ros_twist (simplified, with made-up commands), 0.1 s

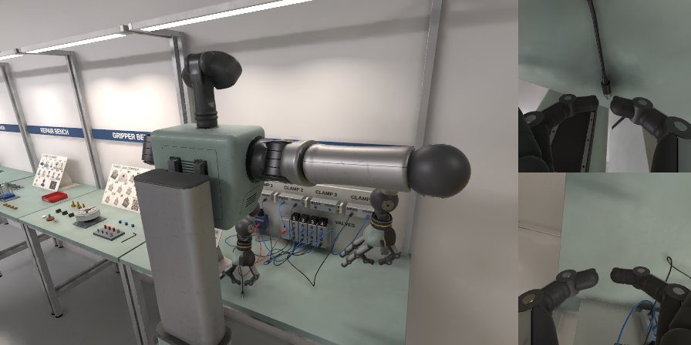R 253 -467 221, 7 3 -100, -35 94 0, 12, tips 0 -16 129, 23 102 129, 0 14 131, -23 103 129. L 165 -1 38, -26 -4 -96, 33 -94 -5, 11, tips 0 15 128, 23 -103 129, 0 -14 130, -23 -103 129. Base. Camera -587 -534 793, 83 47 -31, 48 -87 -5

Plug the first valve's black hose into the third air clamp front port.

right_twist: {linear: {x: 0.000, y: 0.000, z: 0.000}, angular: {x: 0.00, y: 0.00, z: 0.00}}
right_gripper: {position: 0.011}
right_thumb: {thumb_x: 0.000, thumb_y: 0.000, thumb_z: 0.000}
right_index: {index_x: 0.000, index_y: 0.000, index_z: 0.000}
right_middle: {middle_x: 0.000, middle_y: 0.000, middle_z: 0.000}
right_ring: {ring_x: 0.000, ring_y: 0.000, ring_z: 0.000}
left_twist: {linear: {x: -0.013, y: 0.012, z: -0.070}, angular: {x: 0.01, y: 0.00, z: 0.03}}
left_gripper: {position: 0.011}
left_thumb: {thumb_x: 0.000, thumb_y: 0.000, thumb_z: 0.000}
left_index: {index_x: 0.000, index_y: 0.000, index_z: 0.000}
left_middle: {middle_x: 0.000, middle_y: 0.000, middle_z: 0.000}
left_ring: {ring_x: 0.000, ring_y: 0.000, ring_z: 0.000}
cmd_vel: {linear: {x: 0.000, y: 0.000}, angular: {z: 0.00}}
